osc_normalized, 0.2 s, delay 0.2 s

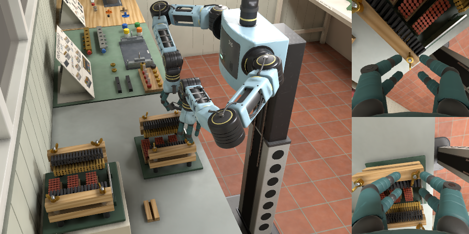R 310 -109 176, -2 0 -100, -99 13 2, 34, tips 19 -25 131, 19 25 131, -19 25 131, -19 -25 131. L 299 111 176, 0 0 -100, -68 -73 0, 30, tips 19 24 131, 19 -23 131, -19 -23 131, -19 23 131. Base. Camera 622 1228 1115, -19 -79 -59, -97 24 -1

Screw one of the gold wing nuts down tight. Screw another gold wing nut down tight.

[0.128, 0.003, 0.010, -0.003, -0.006, 0.586, 0.38, 0.000, 0.000, 0.000, 0.000, 0.000, 0.000, 0.000, 0.000, 0.000, 0.000, 0.000, 0.000, 0.000, 0.000, 0.000, 0.000, 0.000, 0.000, 0.39, 0.000, 0.000, 0.000, 0.000, 0.000, 0.000, 0.000, 0.000, 0.000, 0.000, 0.000, 0.000, 0.000, 0.000, 0.000]
